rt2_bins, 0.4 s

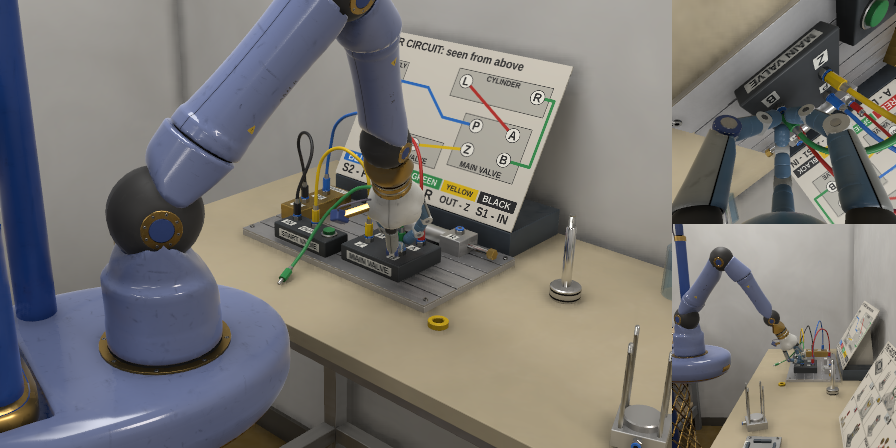R 532 203 75, 38 40 -83, 59 59 55, 8, tips 0 -12 144, 12 3 144, -11 3 144. Base. Camera -268 -1024 731, 45 80 -40, 87 -49 0

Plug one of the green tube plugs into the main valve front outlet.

0 126 128 146 112 142 128 205 128 125 128 132 131 129 124 131 129 128 128 128
